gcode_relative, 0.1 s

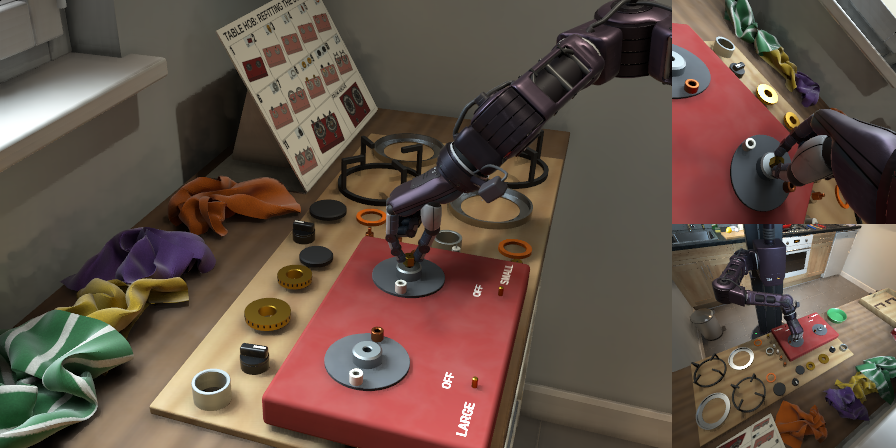R 523 13 93, 0 0 -100, 95 31 0, 1, tips 8 30 105, 16 50 105, 5 38 58, -8 35 52, -18 34 48. Base. Camera 201 756 586, 44 -76 -49, -87 -50 0

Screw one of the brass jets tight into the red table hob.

G91 G1 X0.6 Y0.1 Z0.5 A0.0 B0.0 C0.0 S0.0
